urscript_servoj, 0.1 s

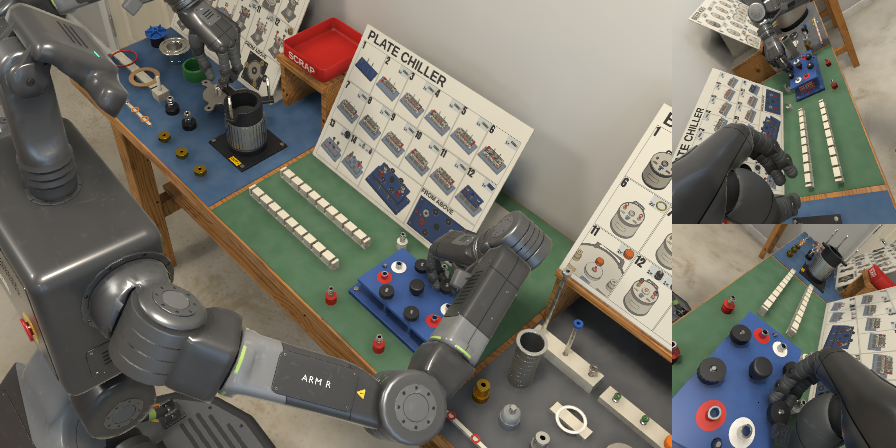R joints 60 40 -41 73 93 -92 -70, 521 -249 77, 0 0 -100, -4 100 0, 15, tips 9 30 124, 25 58 125, 6 60 125, -10 42 56, -22 42 51. L joints 93 73 -67 111 115 -77 -26, 402 265 264, 0 0 -100, -39 92 0, 14, tips 15 -32 124, 24 -61 126, 6 -61 125, -10 -40 66, -21 -39 59. Torso joints 252. Base. Camera -105 -747 1103, 41 53 -75, 79 -61 0
servoj([1.0414, 0.7039, -0.7188, 1.2753, 1.6214, -1.6089, -1.2193]) # right
rq_move(216) # right
set_thumb([0.009, 0.030, 0.124]) # right
set_index([0.025, 0.058, 0.125]) # right
set_middle([0.006, 0.060, 0.125]) # right
set_ring([-0.010, 0.042, 0.056]) # right
set_little([-0.022, 0.042, 0.051]) # right
servoj([1.6221, 1.2785, -1.1674, 1.9445, 2.0010, -1.3456, -0.4614]) # left
rq_move(218) # left
set_thumb([0.015, -0.032, 0.124]) # left
set_index([0.024, -0.061, 0.126]) # left
set_middle([0.006, -0.061, 0.125]) # left
set_ring([-0.010, -0.040, 0.066]) # left
set_little([-0.021, -0.039, 0.059]) # left
set_torso([0.252])
set_base([0.000, 0.000, 0.0000])

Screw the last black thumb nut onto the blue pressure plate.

servoj([0.9978, 0.7417, -0.6963, 1.3623, 1.5853, -1.5201, -1.0648]) # right
rq_move(254) # right
set_thumb([0.022, 0.062, 0.110]) # right
set_index([0.021, 0.042, 0.119]) # right
set_middle([0.005, 0.045, 0.117]) # right
set_little([-0.021, 0.041, 0.051]) # right
set_index([0.024, -0.061, 0.125]) # left
set_base([0.000, 0.000, 0.0001])
